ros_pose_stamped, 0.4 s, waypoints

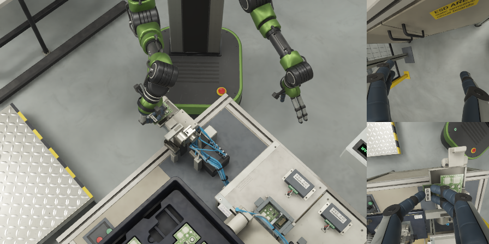R 572 -135 830, -2 2 -100, -70 72 3, 9, tips 0 -13 145, 12 13 146, -12 12 146. L 407 401 595, 37 20 -91, -80 -44 -42, 126, tips 0 75 145, 12 -74 147, -12 -74 147. Camera 1302 19 2380, -42 -3 -91, -3 100 -2
right_pose: {position: {x: 0.5718, y: -0.1348, z: 0.8297}, orientation: {x: 0.376, y: -0.927, z: -0.014, w: 0.003}}
right_gripper: {position: 0.0090}
right_thumb: {thumb_x: 0.0000, thumb_y: -0.0132, thumb_z: 0.1449}
right_index: {index_x: 0.0115, index_y: 0.0133, index_z: 0.1460}
right_middle: {middle_x: -0.0115, middle_y: 0.0125, middle_z: 0.1465}
left_pose: {position: {x: 0.4071, y: 0.4014, z: 0.5946}, orientation: {x: -0.840, y: 0.498, z: -0.109, w: 0.186}}
left_gripper: {position: 0.1261}
left_thumb: {thumb_x: 0.0000, thumb_y: 0.0752, thumb_z: 0.1454}
left_index: {index_x: 0.0115, index_y: -0.0741, index_z: 0.1465}
left_middle: {middle_x: -0.0115, middle_y: -0.0741, middle_z: 0.1465}

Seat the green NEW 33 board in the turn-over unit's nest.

right_pose: {position: {x: 0.5522, y: -0.1212, z: 0.8267}, orientation: {x: 0.390, y: -0.921, z: -0.018, w: 0.005}}
right_gripper: {position: 0.0000}
right_thumb: {thumb_x: 0.0000, thumb_y: -0.0018, thumb_z: 0.1400}
right_index: {index_x: 0.0115, index_y: 0.0044, index_z: 0.1430}
right_middle: {middle_x: -0.0115, middle_y: 0.0017, middle_z: 0.1424}
